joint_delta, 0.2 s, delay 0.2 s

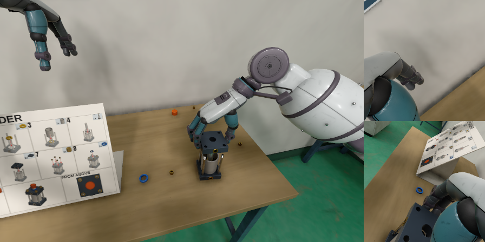R joints 86 51 -42 120 100 -85 -28, 575 -138 1012, -2 -1 -100, 0 100 -1, 72, tips 22 12 153, 33 105 155, 9 105 154. L joints 99 41 -24 106 53 -115 31, 742 306 1233, 0 0 -100, -100 0 0, 119, tips 21 14 152, 30 -130 154, 6 -130 154. Torso joints 400. Base. Camera 234 -8 1364, 78 -7 -62, -9 -100 0

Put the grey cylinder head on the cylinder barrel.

R490506501504497506494486t501528496i499487499m500486497 B500500500
